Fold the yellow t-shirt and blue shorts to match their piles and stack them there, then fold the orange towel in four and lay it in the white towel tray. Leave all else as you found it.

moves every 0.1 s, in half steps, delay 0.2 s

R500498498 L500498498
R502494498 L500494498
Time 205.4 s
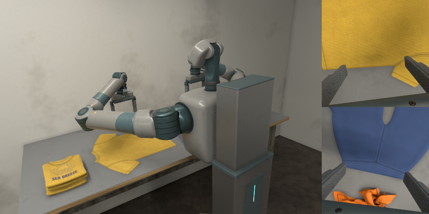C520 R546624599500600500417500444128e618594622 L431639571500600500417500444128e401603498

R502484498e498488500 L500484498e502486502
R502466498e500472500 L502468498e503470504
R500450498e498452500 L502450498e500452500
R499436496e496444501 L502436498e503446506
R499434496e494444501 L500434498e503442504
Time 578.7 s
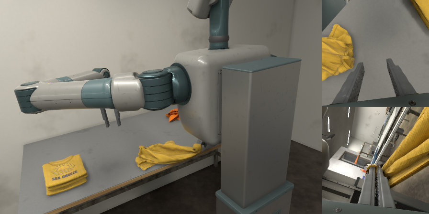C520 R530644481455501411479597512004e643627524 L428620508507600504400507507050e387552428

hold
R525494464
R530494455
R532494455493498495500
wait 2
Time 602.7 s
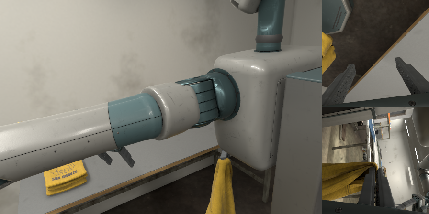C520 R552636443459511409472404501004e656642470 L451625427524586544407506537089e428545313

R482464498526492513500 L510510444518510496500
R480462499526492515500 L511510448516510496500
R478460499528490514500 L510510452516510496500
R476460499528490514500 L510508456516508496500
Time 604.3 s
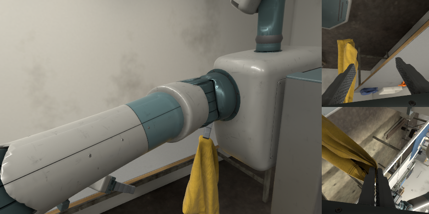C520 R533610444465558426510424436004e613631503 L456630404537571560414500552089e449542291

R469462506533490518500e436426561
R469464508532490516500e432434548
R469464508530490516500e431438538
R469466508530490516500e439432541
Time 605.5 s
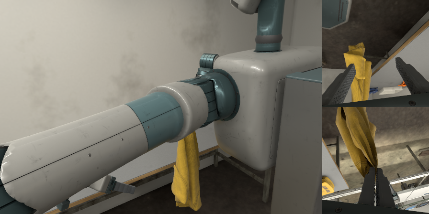C520 R516594448457579456537471412004e584598523 L456630404537571560414500552089e449541291

R481478507520494511500
R482480504517494510500
R484484504515496508500
R490488501
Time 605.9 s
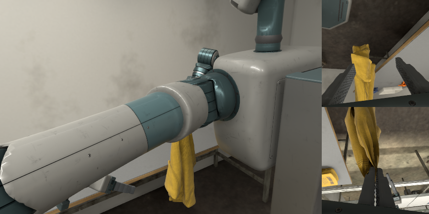C520 R512590449454581464541484410004e580588526 L456630404537571560414500552089e449541291

R496492501506498503500
hold
hold
hold
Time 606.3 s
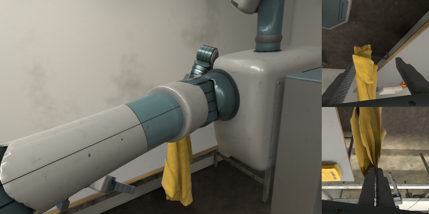C520 R509589449452582468543490410004e578586527 L456631404537571560414500552089e449541291

hold
hold
R504500501
hold
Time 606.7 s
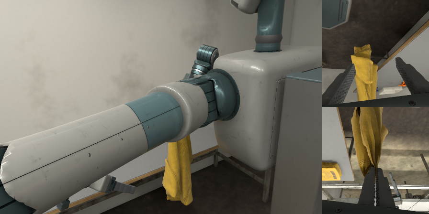C520 R509589449452582468543491410004e578586527 L456630404537571560414500552089e449541291

hold
R504498499
hold
hold
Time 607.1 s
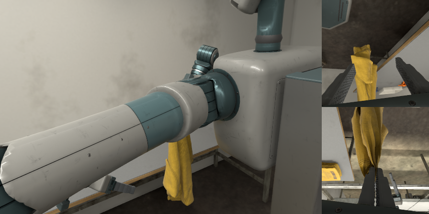C520 R510589449452582468543491410004e578586527 L456630404537571560414500552089e449541291

hold
hold
hold
hold
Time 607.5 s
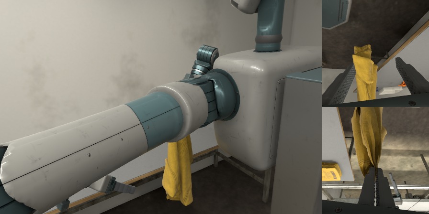C520 R510589449452582468543491410004e578586527 L456630404537571560414500552089e449541291

hold
R502486500498500502500
R502472500497500506500
R500460502495500509500
R500452502495498511500
R500446502493498511500
R500440502494498513500
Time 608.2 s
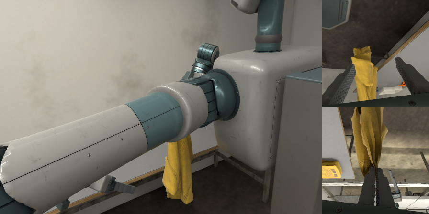C520 R509585450450580467543490410004e578584528 L456630404537571560414500552089e449541291

R503436504492500513500
R502432502492500515500e501484506
R502428502492498515500
R502426502492498517500
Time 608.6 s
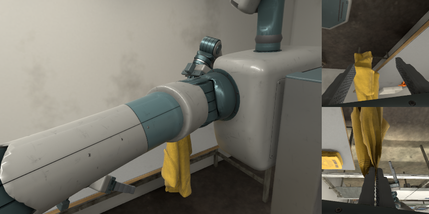C520 R509575450444575463545490411004e579580529 L456630404537571560414500552089e449541291

R500422502492498517500
R501420504490498517500
R501416504490498517500
R499416504490498517500e497480505
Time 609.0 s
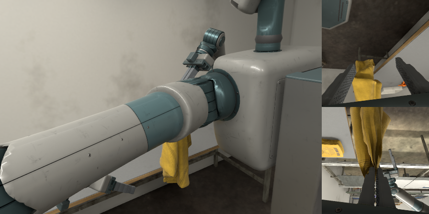C520 R509563451438567460546490412004e579576531 L456630404537571560414500552089e449541291

R498414502491498519500e492480501
R498414502491498519500e492482501
R500414502491498519500e494480503
R503416504491500519500e496478503
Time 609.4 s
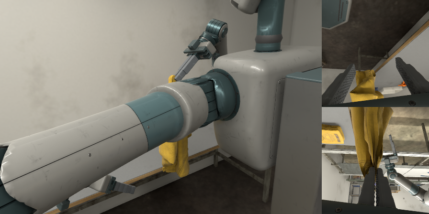C520 R508549451432559455548489413004e579572532 L456630404537571560414500552089e449541291

R503418504490500517500e494480503
R500420502490498517500
R500422502490498517500
R500426502492498517500
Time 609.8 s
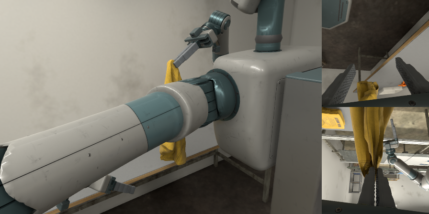C520 R508535452427549452549490414004e578568532 L456630404537571560414500552089e449541291

R502432502492498515500
R504434501492498515500
R504440501494500513500
R502444502494500513500e487490496
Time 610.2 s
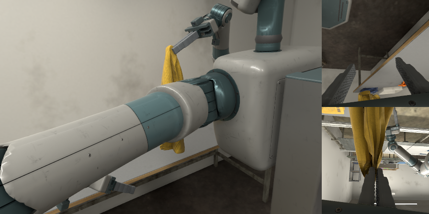C520 R507523453424540449552490415004e577564532 L456630404537571560414500552089e449541291

R502450502493500511500
R502458502495498509500
R504470501497500506500
hold
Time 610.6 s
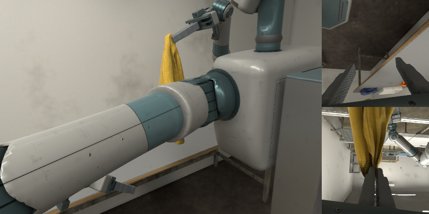C520 R507514453421533448552490415004e575562532 L456630404537571560414500552089e449541291

hold
hold
hold
hold
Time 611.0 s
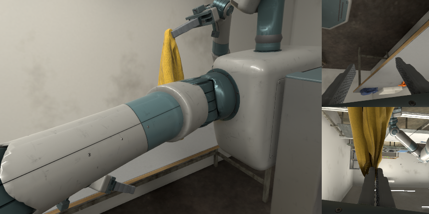C520 R507511453421531447552490415004e575561532 L456630404537571560414500552089e449541291

hold
hold
hold
hold
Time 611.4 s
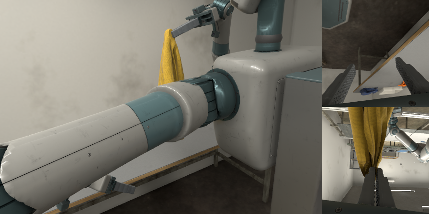C520 R507511453421531447552490415004e575561532 L456630404537571560414500552089e449541291

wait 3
L498498502501500504471
L480506517504500514500
L459514536507500523500
L443520554510500529500
L436520565513500533500
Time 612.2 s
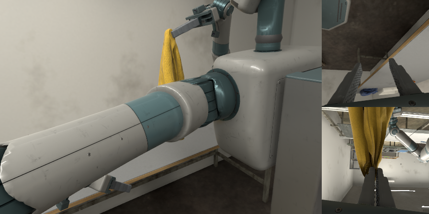C520 R507511453421531447552490415004e575561532 L454631406534572561415496552060e447541292

L443518572516500530500e450522549
L452514577518502530500
L463510580522502527500
L473506582526504525500
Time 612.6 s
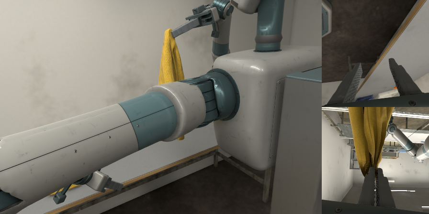C520 R507511454421531447552490415004e575561532 L443635417522572566417478551060e439544300

L483504585527504520500
L491502584528506516500
L500498575528506512500
L509496563526506511500
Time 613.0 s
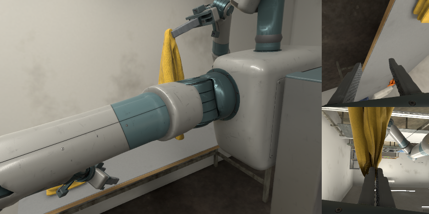C520 R507511453421531447552490415004e575561532 L438637431514564575423460549060e430547310

L512494555523504509500
Re500506498 L518492558527504506500e472530546
L525490563531504506500e467530557
L532486568535504505500
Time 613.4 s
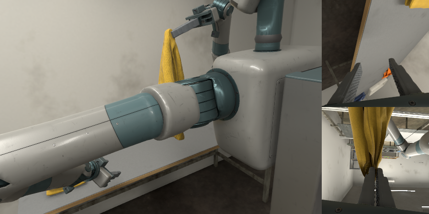C520 R507511453421531447552490415004e575561532 L439636442514553584427448545060e425551317

L537484564535506503500
L542482557534506499500
L548480552536506497500
L549476546536504495500e474536574
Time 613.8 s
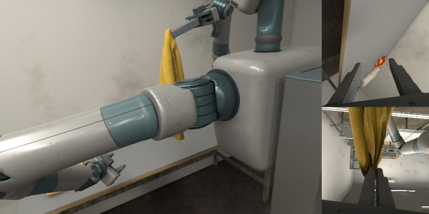C520 R507511454421531447552490415004e575561532 L443634453515536592429439536060e419555329

L548476540538504495500e479544567
L549474534537502493500e486552558
L548472528537502493500
L547470522535502491500
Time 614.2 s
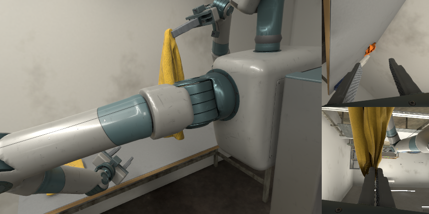C520 R507511453421531447552490415004e575561532 L451631461518516597429434524060e415562340

L545470516535502489500
L544470510535500489500
L541470504535500489500
L540470500535500487500
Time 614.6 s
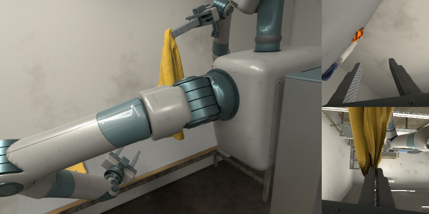C520 R507511453421531447552490415004e575561532 L458626465520495598425435511060e414570349

L536472497533500487500
L535472493533498487500
L533474489533498487500
L530476486533498487500
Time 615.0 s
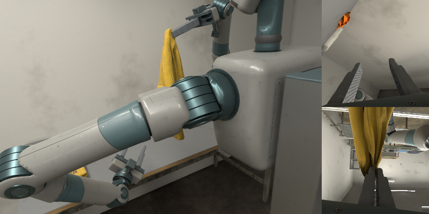C520 R507511453421531447552490415004e575561532 L464622465518474595421439499060e415579356

L528476484533498487500
L528478480533496487500
L527480478533496487500
L527482476532496485500e522558541
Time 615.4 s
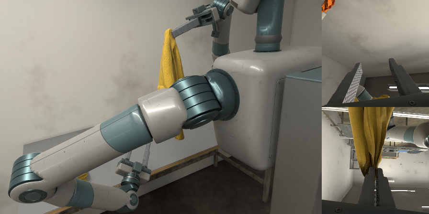C520 R507511453421531447552490415004e575561532 L469618463515456589417446487060e417588362

L525484474532496485500
L522488473531494488500
L520490469531494488500
L520492467531494488500
